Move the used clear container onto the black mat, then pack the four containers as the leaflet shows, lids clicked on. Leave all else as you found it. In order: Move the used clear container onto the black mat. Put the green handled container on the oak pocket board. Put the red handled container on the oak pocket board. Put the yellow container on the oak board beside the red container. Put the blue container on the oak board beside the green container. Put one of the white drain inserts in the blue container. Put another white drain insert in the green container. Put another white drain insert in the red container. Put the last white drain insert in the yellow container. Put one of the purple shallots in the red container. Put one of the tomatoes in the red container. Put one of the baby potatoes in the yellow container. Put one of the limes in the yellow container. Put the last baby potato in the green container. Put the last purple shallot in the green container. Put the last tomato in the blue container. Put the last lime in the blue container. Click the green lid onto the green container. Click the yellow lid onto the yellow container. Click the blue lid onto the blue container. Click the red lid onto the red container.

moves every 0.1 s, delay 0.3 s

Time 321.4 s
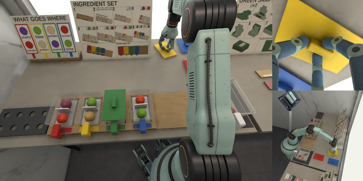C558 R550632413500600501462499593023t500475647i515508648m486508648e545546329 E471557

Rt500529483i464481470m534481470
R500499500
R500490500t500527484m534482471
R500478500t500526485
R500467500
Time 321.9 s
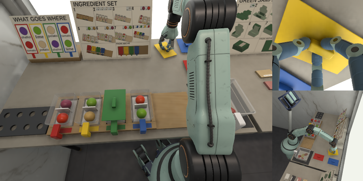C558 R550632413500600500462500593016t500480645i513507646m488506646e545546329 E471557

R500461499
R500460500
R500462501
R501470500
R500481499
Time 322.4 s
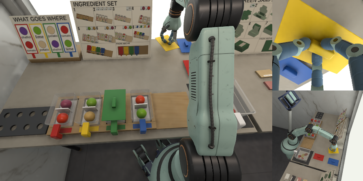C558 R550615413500600500462500593016t500480645i513507646m488506646e546542327 E471557

R500490500
hold
R500500500m535483471
hold
R499500498
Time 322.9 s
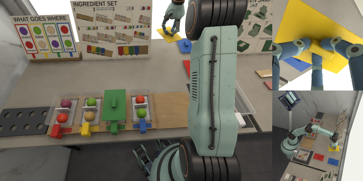C558 R550605413500600500462500593016t500480645i513507646m488506646e546542326 E471557

R497500488500501500500
R494499475500502500500
R488498462500502499500
R483498455500503499500
R479497453499504499500
R475497454499504499500
